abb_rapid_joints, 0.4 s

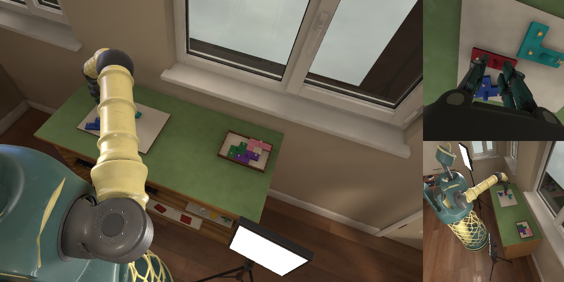R joints 96 -17 31 54 -40 -50 64, 834 225 86, 0 0 -100, -26 -97 0, 31. Torso joints 832. Base. Camera -85 -411 1200, 57 3 -82, 13 -99 6
MoveAbsJ [96.5,-17.2,31.4,54.5,-39.7,-50.1,64.0], vmax, fine, tool0;
g_MoveTo 31.0;
Set_torso [832.1];
Set_base [0.0,0.0,0.0];

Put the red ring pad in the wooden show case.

MoveAbsJ [96.5,-17.1,31.3,54.5,-39.7,-50.0,63.8], vmax, fine, tool0;
